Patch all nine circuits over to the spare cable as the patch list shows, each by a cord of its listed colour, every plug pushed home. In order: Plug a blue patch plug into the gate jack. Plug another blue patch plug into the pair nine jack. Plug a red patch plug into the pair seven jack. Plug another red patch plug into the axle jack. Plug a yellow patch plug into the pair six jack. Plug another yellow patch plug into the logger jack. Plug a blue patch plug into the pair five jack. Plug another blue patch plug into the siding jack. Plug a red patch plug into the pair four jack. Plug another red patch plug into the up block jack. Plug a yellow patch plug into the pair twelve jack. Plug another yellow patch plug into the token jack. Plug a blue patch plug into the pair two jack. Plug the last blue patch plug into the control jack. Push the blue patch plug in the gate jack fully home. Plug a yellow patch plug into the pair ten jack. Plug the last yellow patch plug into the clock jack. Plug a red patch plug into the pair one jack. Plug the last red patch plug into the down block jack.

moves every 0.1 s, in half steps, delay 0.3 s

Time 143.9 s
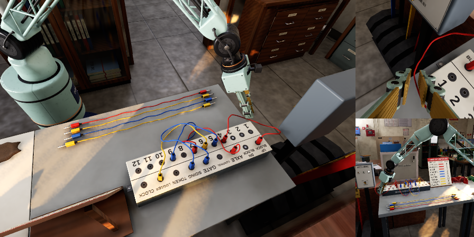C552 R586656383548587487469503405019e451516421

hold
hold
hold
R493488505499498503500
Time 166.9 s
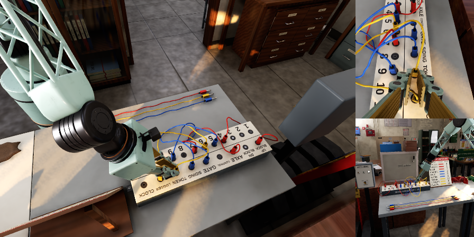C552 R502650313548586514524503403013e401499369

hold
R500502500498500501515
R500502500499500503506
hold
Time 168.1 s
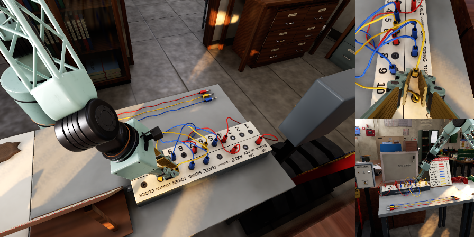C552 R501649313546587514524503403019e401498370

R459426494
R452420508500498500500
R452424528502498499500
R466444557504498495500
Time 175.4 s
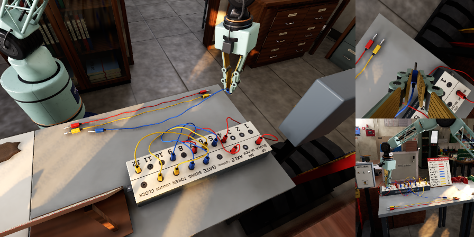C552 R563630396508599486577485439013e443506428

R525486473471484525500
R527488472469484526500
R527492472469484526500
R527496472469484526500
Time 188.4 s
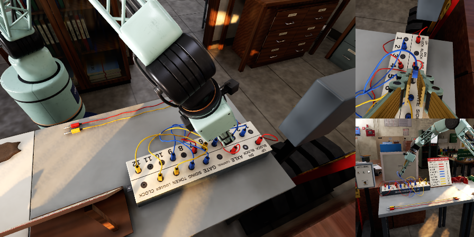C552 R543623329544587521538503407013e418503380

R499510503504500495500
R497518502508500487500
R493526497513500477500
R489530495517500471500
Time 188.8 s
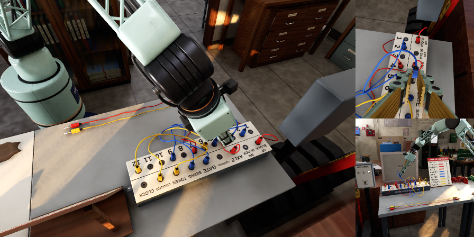C552 R543623329545587521538503407013e418503380

R488536493519500468500
R488542493519500468500
R491550494515500475500
R495556496
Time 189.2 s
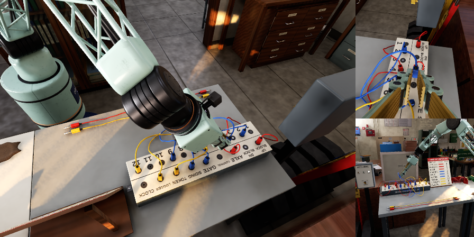C552 R541629329560575529538505408013e414504373

R499550498503500498500
R502538499
R500526500
R498522501
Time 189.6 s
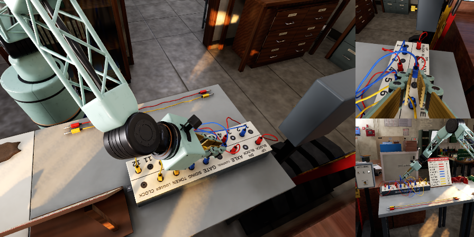C552 R540640328568565534539508408013e415511365

R499522503
R501524502
R500534500
R500534500
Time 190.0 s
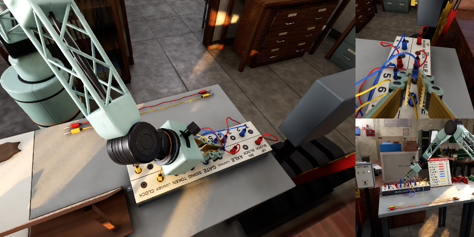C552 R540644328568565534539507408013e417513364

R500536500
R499538503
R499532503
hold
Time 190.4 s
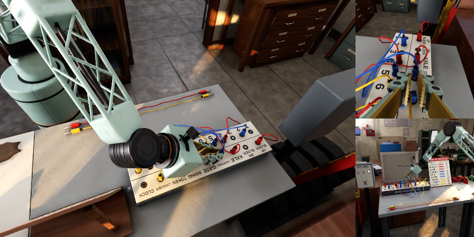C552 R540650327568565534539507408013e419516362

R498512501
R498504501
R498502501
hold
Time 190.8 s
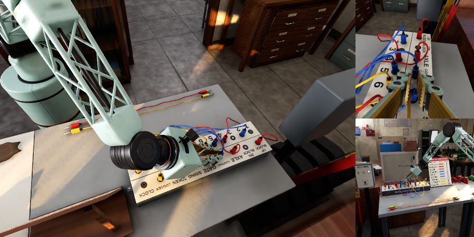C552 R540651328568565534539507408013e419517362

R498502501
hold
hold
R498502501500498500515
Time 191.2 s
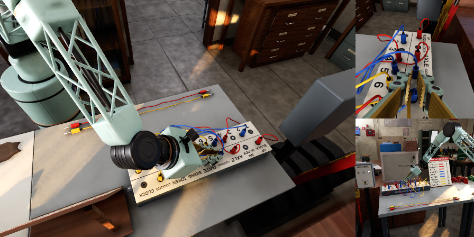C552 R540651328568566533538507408013e419517362

R498502501500498500506
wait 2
R500498500
hold
R499498498
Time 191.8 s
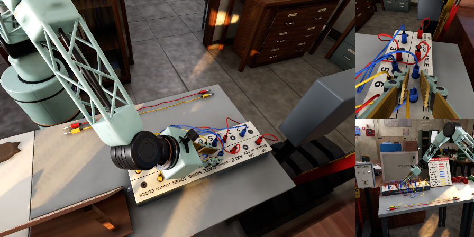C552 R540652328567566534539507408024e419517362

R491492497
R481482494
R469466494
R464458500
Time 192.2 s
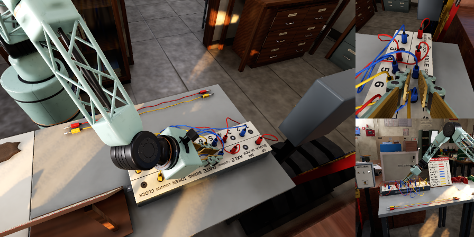C552 R540651328567566534539507408019e419516362

R458448524
R459446550
R467450579
R473450606501498502500
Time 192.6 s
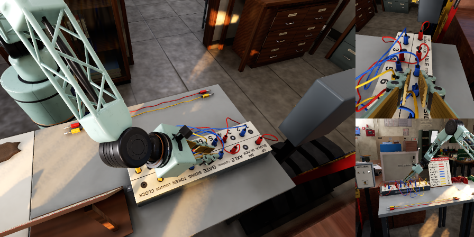C552 R533644327568565534539507408020e412509365

R479452628501498502500
R496494505500500500500 B500500500
R497498478
hold
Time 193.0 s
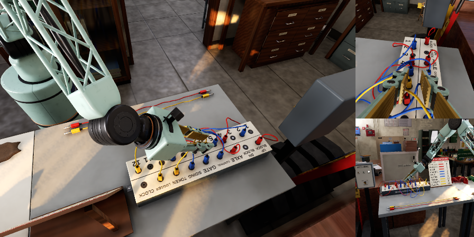C552 R529639338569566530536505407040e408499375

hold
hold
R489480530
R491486526
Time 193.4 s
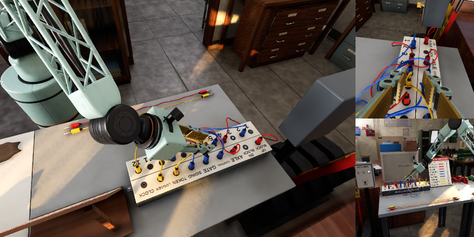C552 R530640335569566529536503407037e410502371

R491486526
R490486524
hold
R490486524
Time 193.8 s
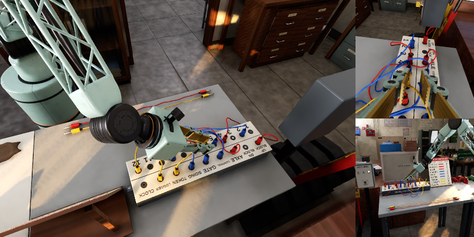C552 R531640334570566529536503407028e410503371

R491488523
R493488522
R491488523
R492490520
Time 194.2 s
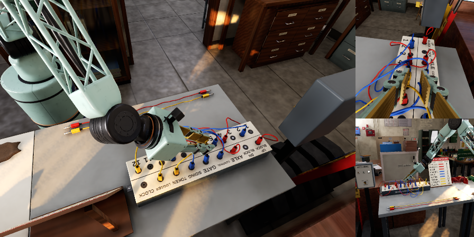C552 R531641333570566529536503407027e410503370

hold
R491488523
hold
hold
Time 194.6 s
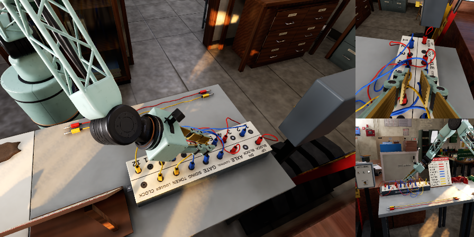C552 R531641333570566529536503407027e410504370

hold
hold
hold
hold
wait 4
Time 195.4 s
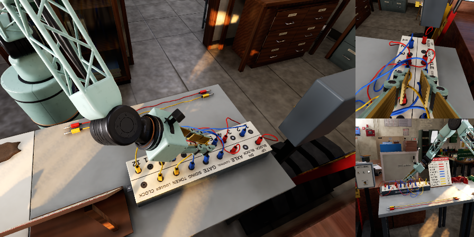C552 R531641333570566529536503407027e410504370

hold
hold
hold
hold
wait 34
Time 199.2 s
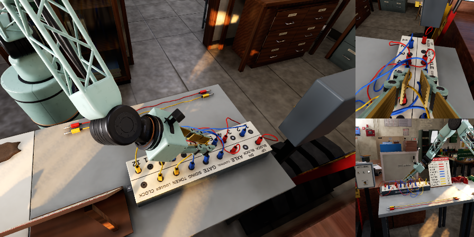C552 R531641333570566529536503407026e410503370

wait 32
R494490519503498501514
R496490515503498501523
R496488512
R498488508506498501519
R503490498503500501500
R504490495
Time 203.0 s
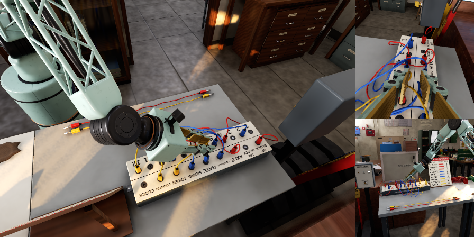C552 R531641333569566529537503407045e410504370

R502490499
hold
hold
hold
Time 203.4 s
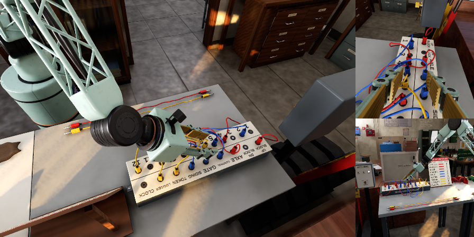C552 R531639332569566530537504407056e410504370

R496486498
R492472496501502502497
R491468497502510511500
R494474499502520518494
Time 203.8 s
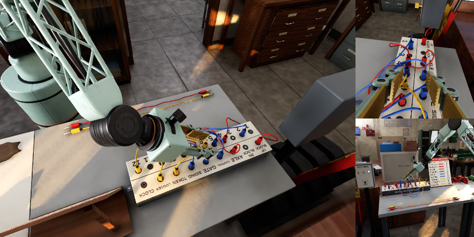C552 R531639332569566530537504407056e410504370

R499478498503526522500
R501482497504530527497
R502484496504530527500
R503484498504528527497
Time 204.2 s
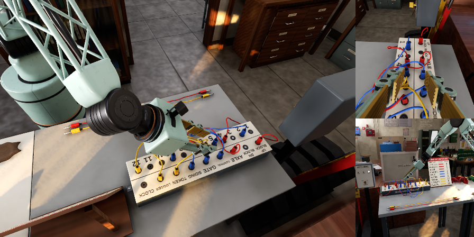C552 R530633331566572524525510404050e407498376

R501484494503528525500
R504484495503528525497
R505488494502530528500
R509492492502530528497
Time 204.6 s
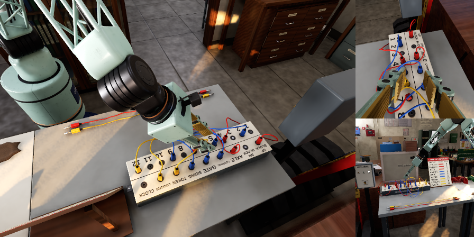C552 R530630330556582515502516401044e408494384

R509494489503528525500
R508496487503528525497
R505500487504528527500
R507504488504528527500
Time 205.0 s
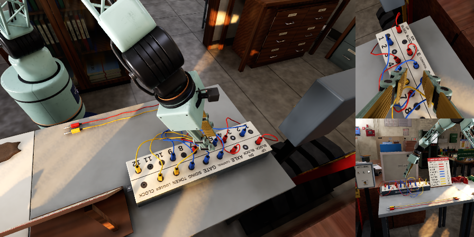C552 R531627328542590507478518404038e412494388

R505508489503530525497
R504514492503530525495
R504514495503528525500
R505516497504528527497
